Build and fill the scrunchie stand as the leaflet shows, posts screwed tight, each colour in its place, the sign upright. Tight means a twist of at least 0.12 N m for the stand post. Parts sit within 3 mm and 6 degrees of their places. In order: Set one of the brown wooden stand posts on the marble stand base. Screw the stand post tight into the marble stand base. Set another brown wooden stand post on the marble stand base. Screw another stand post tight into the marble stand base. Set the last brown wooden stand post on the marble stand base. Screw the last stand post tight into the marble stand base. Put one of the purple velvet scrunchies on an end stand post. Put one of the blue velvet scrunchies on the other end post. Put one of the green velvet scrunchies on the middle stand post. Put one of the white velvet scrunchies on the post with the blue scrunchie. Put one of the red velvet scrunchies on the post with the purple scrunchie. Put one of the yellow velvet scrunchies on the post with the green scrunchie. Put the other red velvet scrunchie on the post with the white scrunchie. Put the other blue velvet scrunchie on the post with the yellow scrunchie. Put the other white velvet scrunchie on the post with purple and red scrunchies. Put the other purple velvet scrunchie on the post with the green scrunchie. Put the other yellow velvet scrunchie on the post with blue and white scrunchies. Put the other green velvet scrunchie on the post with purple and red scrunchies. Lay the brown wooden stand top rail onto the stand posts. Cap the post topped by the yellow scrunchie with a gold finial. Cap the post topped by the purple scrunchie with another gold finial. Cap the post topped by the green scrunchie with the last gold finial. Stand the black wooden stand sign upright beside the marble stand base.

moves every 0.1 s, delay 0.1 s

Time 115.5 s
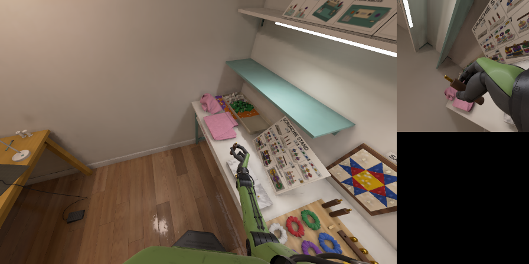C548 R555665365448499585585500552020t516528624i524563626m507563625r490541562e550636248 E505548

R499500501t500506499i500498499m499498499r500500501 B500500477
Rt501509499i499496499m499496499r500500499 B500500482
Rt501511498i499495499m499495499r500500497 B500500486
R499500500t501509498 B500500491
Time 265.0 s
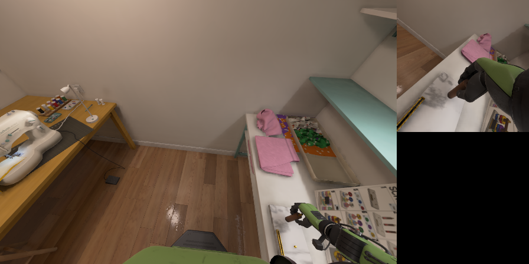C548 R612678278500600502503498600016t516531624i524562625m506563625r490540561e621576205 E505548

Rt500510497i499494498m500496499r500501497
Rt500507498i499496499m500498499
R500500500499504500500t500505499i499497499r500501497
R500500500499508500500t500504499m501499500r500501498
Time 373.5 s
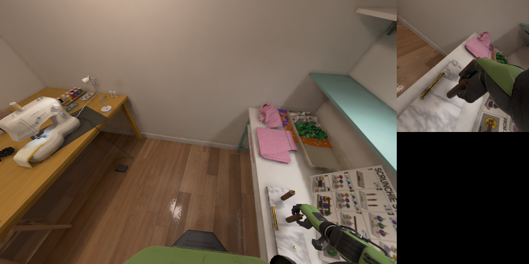C548 R614679278500600502514498599015t514532623i523563624m505560623r490540560e619578204 E505548

R500500502499519501500t504522491i499490497m500495498
R499499502500519500500t504519493i499493498m501497499r500501497
R499499502500519500500t504517494i499494498m501498499
R499499502500519500500t504516495i499495499m501499500
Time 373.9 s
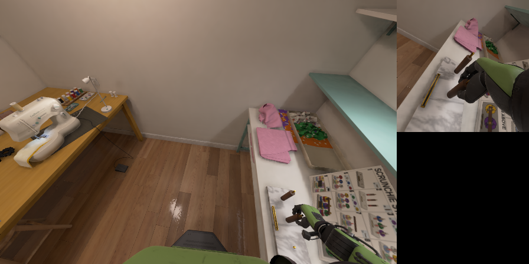C548 R613680278499600501540499592016t514531623i524563624m506560623r490541557e616584200 E505548

R499499502500519500500t504515495r500501499
R500499502500519500500t504516495r500502499
R500499502500519500500t505517495i498494498m500497499
R500499502500519500500t505521493i498491497m499494498
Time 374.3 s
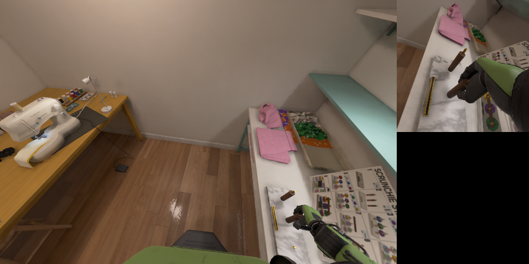C548 R614680278500600501564500577016t513530623i524563624m506561623r490543556e611591197 E505548

R500499502500519500500t505522493
R500499502500519500500
R500499502500519500500t505522493
R501499502500519500500t505521494
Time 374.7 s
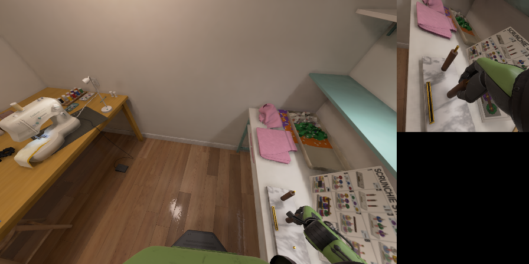C548 R614680278500600501582500557016t514531624i523563624m505560623r490543556e606599197 E505548

R501499502500519500500t505520494m501496499
R501499502500519500500t505519494i499492498
R501499502500519500500t505517494i499493498m500497499
R501499502500519500500t505516495i499494498m500498499
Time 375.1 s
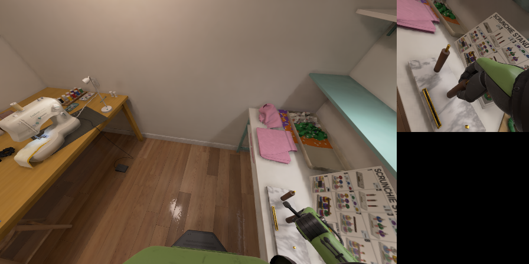C548 R614680277499600501595500533016t514530624i523563625m506560624r490543556e601607199 E505548

R501499502500519500500t504514496i499495499m500499500
R500499502500519500500t504513496
R500499501500519500500
R501499501500520500500t504512497
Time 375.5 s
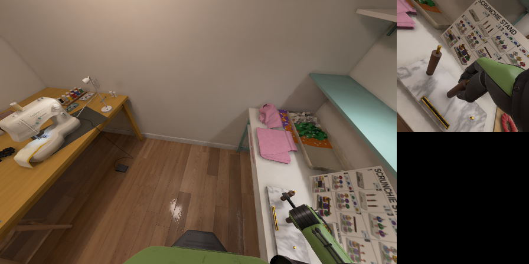C548 R614680277499600501600501506017t515530624i523563625m506560624r490543556e596613203 E505548

R501499501500520499500i500496499m500499500
R500499501500519499500t504511497
R500500501500519499500m500500499
R501500502500519499500t504510498i499497499
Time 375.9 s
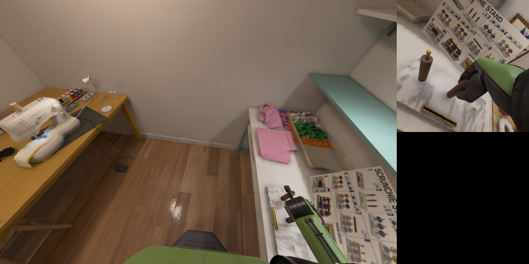C548 R614680277499600501597501478017t515529624i524563625m506560624r490543556e592619208 E505548

R501499502499519499500m500501500
R501499501499518498500t504512497m500499500
R501499501499515498500t504513496i499496499
R501499501500511499500
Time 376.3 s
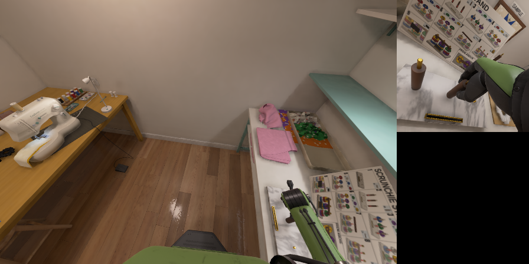C548 R614680277501600500589499454017t515529624i523563625m506561624r490543556e589622214 E505548

R501500501500506499500t504512497
hold
Rt504513497
hold
Rt503509498i500497499
R501500501t501503499i500499500m500499500
R501500502500499500500t500499500i500501500m500501500
R500500502500496500500t500498500i500502500m500502500
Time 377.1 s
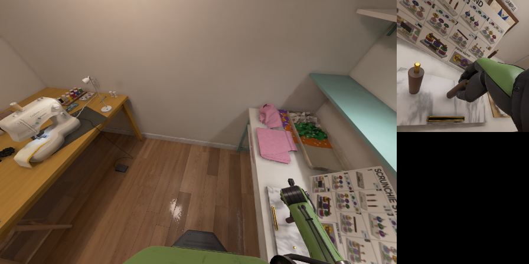C548 R614680277501600500587499450018t514529624i523564625m506561624r490543556e589623216 E505548

R500500502500492501500t500497500i500504500m500504500
R500500501501487501500t501496500i500504500m500504500
R500499500501483501500t501492500i500508500m500511500r500498504
R500499499500480501500m500510501r500497506
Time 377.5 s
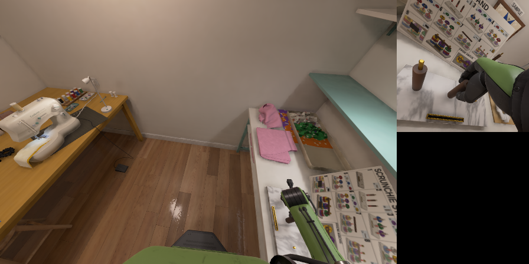C548 R614680278500600501593500463026t515525625i523568625m506565624r490543556e590621211 E505548

R500499500500480500500m500507501r500497507
R499500500500480500500r500499506
R499500500500480500500r500500505
R499500500501480500500
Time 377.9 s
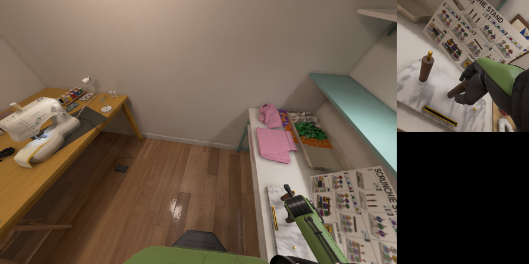C548 R613680278499600500600501492039t515520625i523573625m506574625r490540564e594616205 E505548

R500500500501480499500
R500500499500480499500
R499500499500481499500i501500500
R499500500501480499500
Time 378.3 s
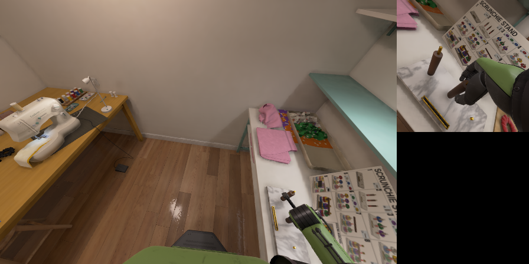C548 R613680278499600500598501522039t515519625i523573625m506574625r490540566e599609200 E505548

R499500500501480499500
R500500500500480499500
R500500500501481499500
R500499500501481500500
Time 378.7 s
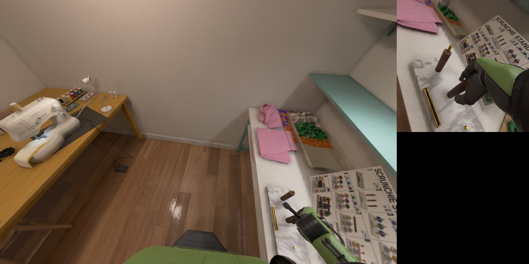C548 R613680278500600500587500549039t515519625i524573625m506574625r490540566e605601197 E505548

R500499499500480500500
R500499499500480500500
R500500500500480500500
R500500501500480500500
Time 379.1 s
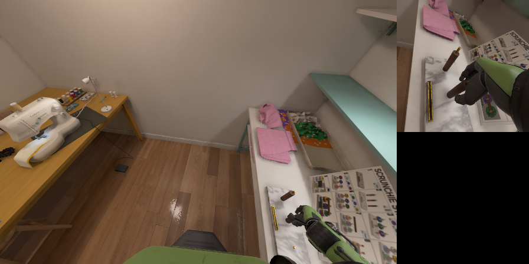C548 R613679277500600501569500572039t515519625i524573625m506574625r490540566e611591197 E505548

R500500501500480501500
R500500500499480501500e516479510
R500500500499480500500
R500500500500480500500
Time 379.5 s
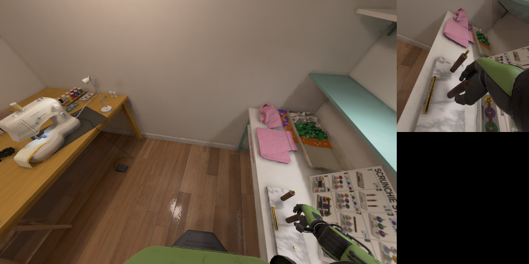C548 R613679277499600500545501590039t515519625i524573625m506574625r490540566e617582201 E505548

R500500500500481500500
R499500499501481500500
R500499500501481500500
R500499499501485500500
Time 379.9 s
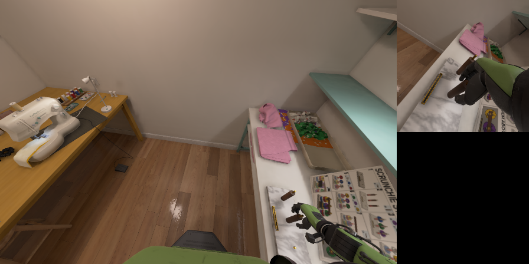C548 R613679277499600500517500599039t515519625i524573625m506574625r490540566e620577204 E505548

R500499500501489500500
hold
hold
hold
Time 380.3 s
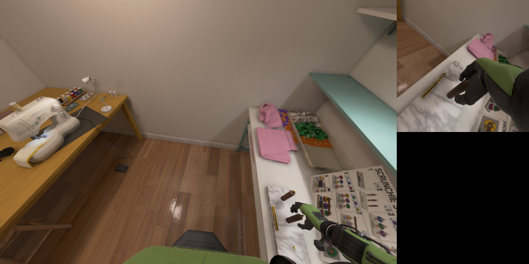C548 R613679277499600501504499600039t515519625i524573625m506574625r490540566e621575206 E505548

hold
Rt500505500i500496500m500496500
Rt500512500i500489500m500489500
R500499500499503500500t500512498i499495499m500495499r500500499
R500500500499507500500t500502500i500498500m500498500r499500500
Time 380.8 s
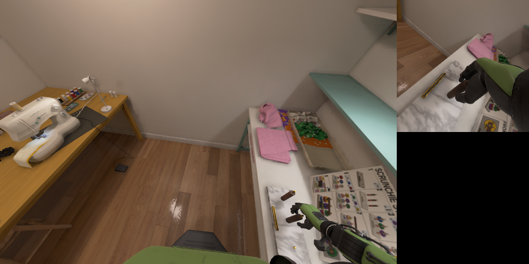C548 R613678277499600500506500600022t515529624i524566625m506566625r490540566e621575206 E505548

R500500500499512500500t500502500i499499500m500499500r500500501
R500500500499517500500t502517495i499490498m500490497r500500499
R499500500499519500500t504534486i498481494m499482493r500500497
R500499500500519500500t505537482i498481493m499482492
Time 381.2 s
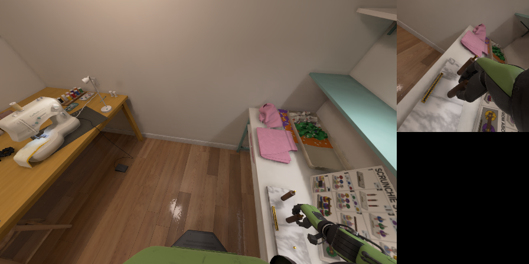C548 R613679277499600499527501596016t515532624i524564625m506563624r490540565e619578203 E505548

R500499501500518500500t504528488i498485495m499488495r500500497
R500499501501518500500t504526489r500500497
R500499501501519499500t503523491i497488496m500490496
R500499501501519499500t503519493i497490497m501493497r500500497
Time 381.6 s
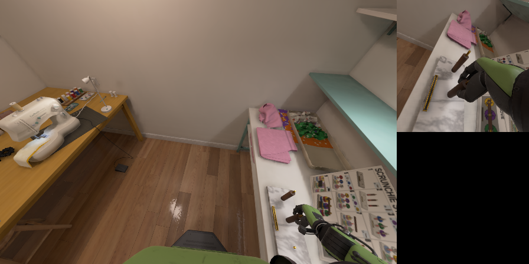C548 R613679277499600500553501585015t515532624i525563625m505562624r490540561e615585200 E505548

R500499500501519500500t502516495i498492498m501495499r500501497
R500499500501518500500t502513496i498493498m500496499
R500499500500518499500t502511497i498494498m500497499r500501497
R500499500500519499500t502505499i499496499m500499500r500501498
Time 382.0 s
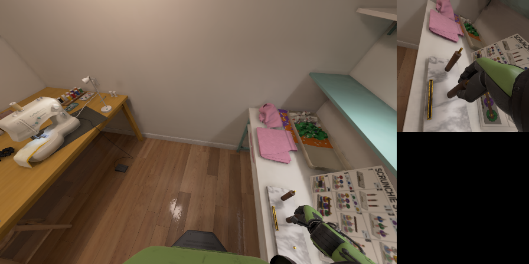C548 R613678277499600501574500568017t515531624i524563625m506562625r490541558e610592197 E505548

R500500500500519500500
R500500500500519500500i499496499r500501499
R500500500500518500500t502507498r500501500
R501500500500518500500m500499499
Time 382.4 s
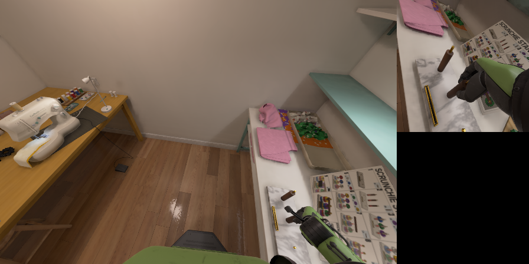C548 R613678277500600501589500545018t515530624i524564625m506563625r490543556e604602197 E505548

R501500500499519500500
R501500500499519500500t502508498
R501500500500519500500t502511497i499495498m500498499
R501500500500519500500t502513496i499494498m500497499
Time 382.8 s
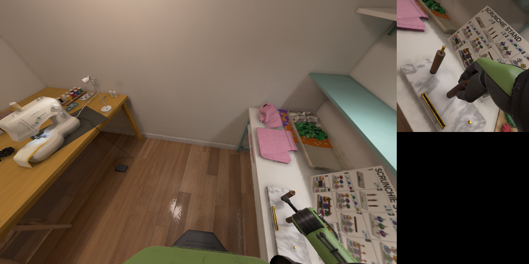C548 R614678277500600501598500518018t515530624i523563625m506562624r490543556e599609200 E505548

R501500500500519500500t503515496i499493498m500496499r500500499
R501500500500518500500t503518494i499492497m500495498
R501500500500518500500t503519493i499491497
R501500500499519500500t503518494
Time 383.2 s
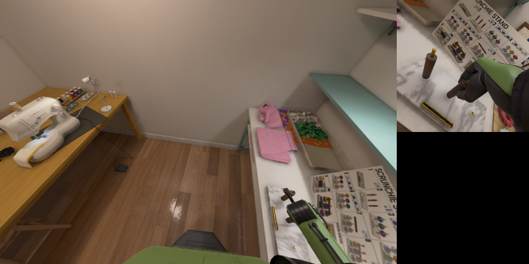C548 R614679277500600501600501491016t515531624i524563625m506561624r490543556e594616205 E505548

R501500500499519499500i499492498m500496499
R501500500500518499500i498492498
R501500500500518499500
R502500500500518499500t504516495
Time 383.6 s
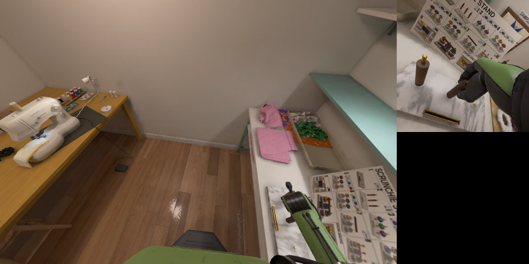C548 R614679277501600501594500465016t515531624i523563625m506561624r490543555e591621212 E505548

R502500500499515499500t504515496i499493498m500497499
R502500500499510499500t504514496
R501500500500505499500i499494498m500498499
Rt504513496
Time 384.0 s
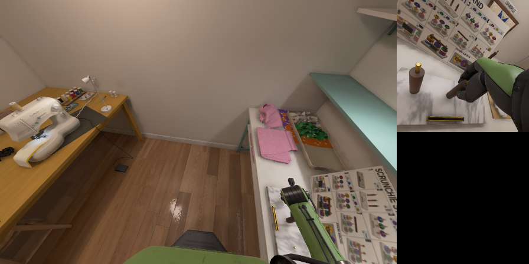C548 R614678277502600500587498450017t515530624i524563625m506561625r490543555e589623216 E505548

hold
Ri499495498m500499499
Rt502510498i499496499
Rt501503500i500498500m500499500
Rt500499500i500501500m500501500
Rt500498500i500502500m500502500
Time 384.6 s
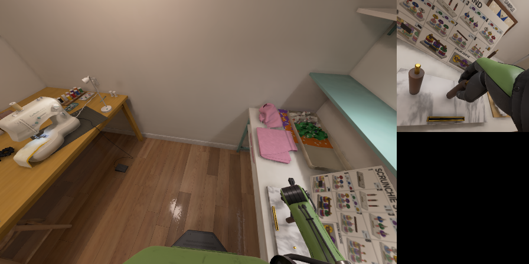C548 R614678277502600500586498450019t515529624i524563625m506562625r490543555e589623216 E505548

Rt500497500i500503500m500504500
R501501500500500500500t500496500i500505500m500505500
Rt501491500i500508500m500509501r500498504
Rt501493500m500508501r500499505
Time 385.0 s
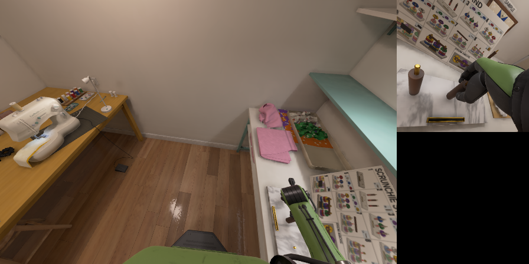C548 R614679277502600500586498450029t515524624i523569625m506568625r490542556e589623216 E505548

Rt500496500i500505500r500500507
Rr500499506
R500499500500499500500m500501500r500499505
R499499500500496500500
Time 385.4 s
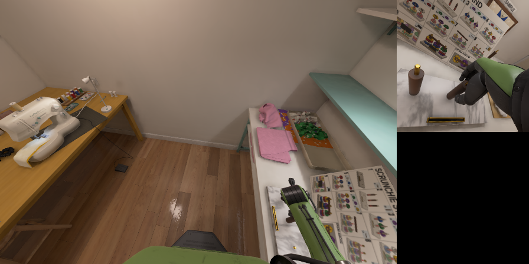C548 R614679277502600500587498450039t515520624i524574625m507573625r490541564e589623216 E505548

R499500500500492501500r500499502
R500500500500487501500
R500500500500483501500
R500500500500481501500
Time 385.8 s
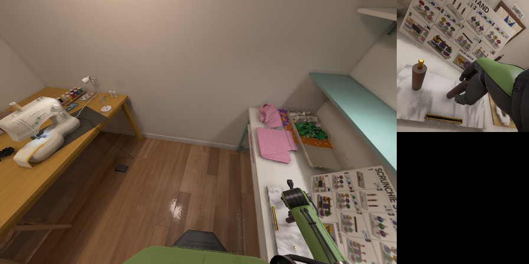C548 R614679277501600500594500466039t515520624i523574625m507574625r490540566e591620212 E505548

R500500500501480501500
R500500500501480500500
R499500500500480500500
R499500500500480500500
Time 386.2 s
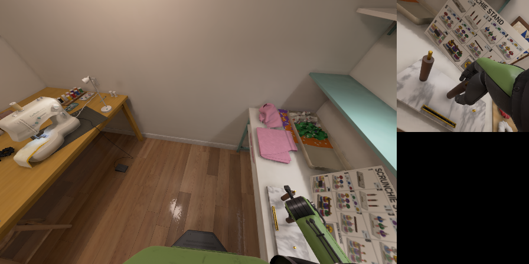C548 R614679277500600501600500495039t515520624i523574625m507574625r490540566e595615205 E505548

R499500500500480500500
R500500500500480500500
R500500500501480500500
R500500501501480500500
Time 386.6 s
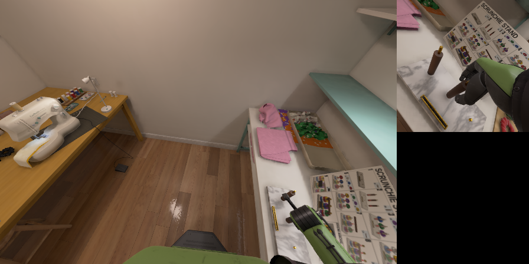C548 R614679277500600501597500525039t515520624i523574625m507574625r490540566e600608200 E505548

R500500500500480500500
R500500500500480500500
R499500500500480500500
R499500500500480500500
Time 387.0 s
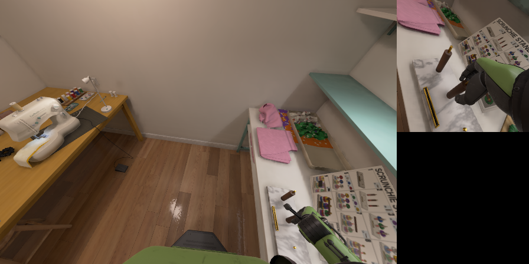C548 R613679278500600501585499553039t515520624i523574625m507574625r490540566e606599197 E505548

R500500500500481500500
R500500500500481501500
R500500500500480501500
R500500500500480501500
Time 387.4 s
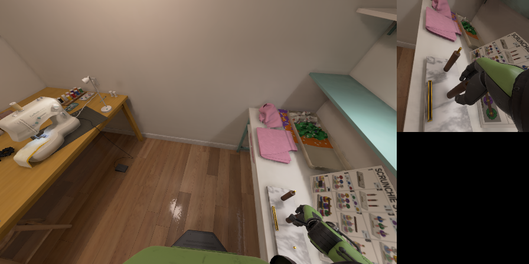C548 R613679278499600501566500575039t515520624i523574625m507574625r490540566e612590198 E505548

R501500500499480500500
R500500500499480500500
R500500500500480500500
R500500500500480501500
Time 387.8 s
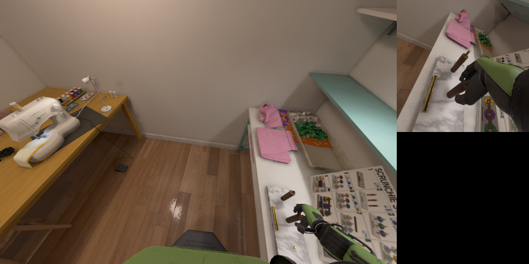C548 R613679277499600500541501591039t515520624i523574625m507574625r490540566e617582201 E505548

R500499500500480500500
R500499500501481500500
R500499500501482500500
R499500499501485500500
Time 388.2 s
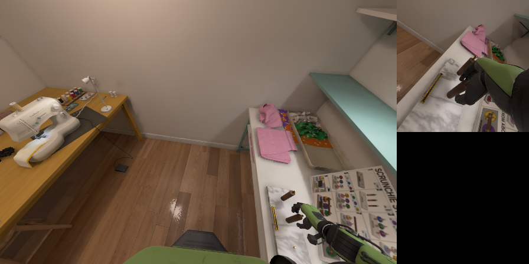C548 R613679277499600500514500599039t515520624i523574625m507574625r490540566e620577204 E505548

R499500500501489500500
R500500501501494500500
hold
hold
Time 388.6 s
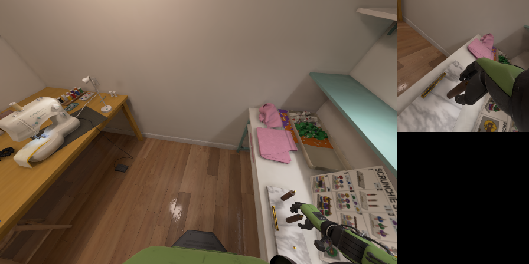C548 R613679277499600501503499600039t515520624i523574625m507574625r490540566e621576205 E505548

hold
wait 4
Rt500509500i500492500m500491500
Rt500504499i500498500m500498499
Rt502519496i499492499m499491498r500501498
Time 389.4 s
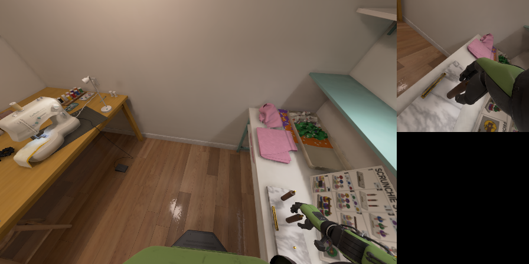C548 R613679277499600501503499600029t515525624i524569625m507568625r490540566e621576205 E505548

Rt500504500i500496500m500495500r500501500
Rt500501501m500497501
Rt499494501i501497501m500497501r500500501
Rt500503500i500499500
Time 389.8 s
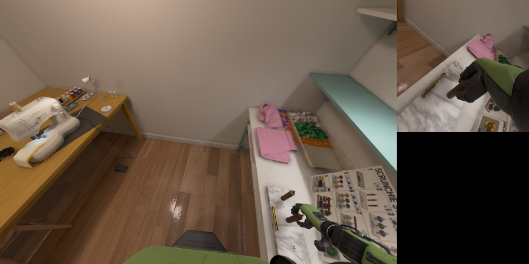C548 R613679277499600501503499600022t515528624i524565625m506565625r490541566e621576205 E505548

Rt502520494i499491497m500490496r500500498
Rt504534487i498485495m499485493r500500497
Rt503532487i498485495
R499499500500502500500t502527489i498487495r500500497
